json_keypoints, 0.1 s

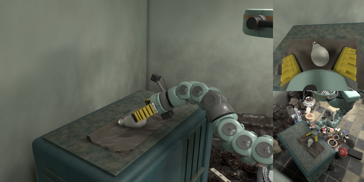R 487 -507 68, 56 -67 -49, -77 -63 -1, 87. Camera 867 180 427, -44 -83 -34, -88 47 0
{"arm": {"points": [420.5, -426.4, 127.2, 528.6, -472.6, 68.4, 445.7, -540.6, 67.3]}}

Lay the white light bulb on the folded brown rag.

{"arm": {"points": [410.7, -414.4, 151.6, 519.0, -461.2, 93.6, 436.2, -529.2, 92.9]}}
